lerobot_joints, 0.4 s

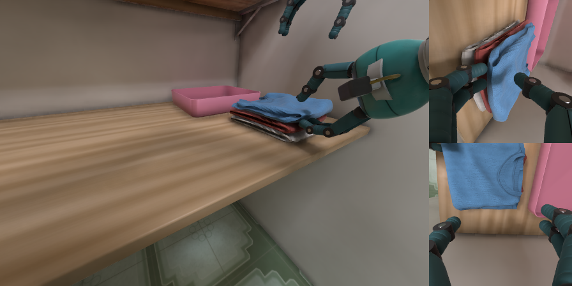R joints 121 55 -73 53 106 -96 -15, 652 -212 1033, 5 21 -98, 73 66 17, 106, tips 0 -62 146, 12 60 147, -12 61 147. L joints 146 -12 -116 74 -99 84 141, 482 -171 877, 80 29 -53, 47 25 85, 35, tips 0 26 145, 12 -25 146, -12 -25 146. Torso joints 400. Base. Head 2 28. Camera 189 3 954, 88 3 -47, 3 -100 0
{"right_j1.pos": 120.8, "right_j2.pos": 55.4, "right_j3.pos": -73.2, "right_j4.pos": 53.3, "right_j5.pos": 106.2, "right_j6.pos": -96.3, "right_j7.pos": -15.3, "right_grip.pos": 84, "right_thumb_x.pos": 0.0, "right_thumb_y.pos": -62.3, "right_thumb_z.pos": 145.6, "right_index_x.pos": 11.5, "right_index_y.pos": 60.2, "right_index_z.pos": 147.0, "right_middle_x.pos": -11.5, "right_middle_y.pos": 60.7, "right_middle_z.pos": 146.8, "left_j1.pos": 146.2, "left_j2.pos": -12.5, "left_j3.pos": -115.7, "left_j4.pos": 73.7, "left_j5.pos": -98.6, "left_j6.pos": 83.8, "left_j7.pos": 140.9, "left_grip.pos": 27, "left_thumb_x.pos": 0.0, "left_thumb_y.pos": 26.5, "left_thumb_z.pos": 145.2, "left_index_x.pos": 11.5, "left_index_y.pos": -25.1, "left_index_z.pos": 146.3, "left_middle_x.pos": -11.5, "left_middle_y.pos": -25.4, "left_middle_z.pos": 146.4, "t1.pos": 399.9, "forward.pos": 0.0, "left.pos": 0.0, "turn_left.pos": 0.0, "pan.pos": 2.0, "tilt.pos": 28.0}

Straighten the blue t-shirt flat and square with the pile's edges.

{"right_j1.pos": 120.8, "right_j2.pos": 55.3, "right_j3.pos": -73.2, "right_j4.pos": 53.2, "right_j5.pos": 106.2, "right_j6.pos": -96.3, "right_j7.pos": -15.3, "right_grip.pos": 84, "right_thumb_x.pos": 0.0, "right_thumb_y.pos": -62.6, "right_thumb_z.pos": 145.6, "right_index_x.pos": 11.5, "right_index_y.pos": 60.5, "right_index_z.pos": 146.9, "right_middle_x.pos": -11.5, "right_middle_y.pos": 60.4, "right_middle_z.pos": 146.9, "left_j1.pos": 146.9, "left_j2.pos": -12.9, "left_j3.pos": -114.0, "left_j4.pos": 73.5, "left_j5.pos": -97.9, "left_j6.pos": 84.2, "left_j7.pos": 140.4, "left_grip.pos": 27, "left_thumb_x.pos": 0.0, "left_thumb_y.pos": 25.8, "left_thumb_z.pos": 145.2, "left_index_x.pos": 11.5, "left_index_y.pos": -25.5, "left_index_z.pos": 146.5, "left_middle_x.pos": -11.5, "left_middle_y.pos": -25.6, "left_middle_z.pos": 146.5, "t1.pos": 399.9, "forward.pos": 0.0, "left.pos": 0.0, "turn_left.pos": 0.0, "pan.pos": 1.9, "tilt.pos": 28.0}
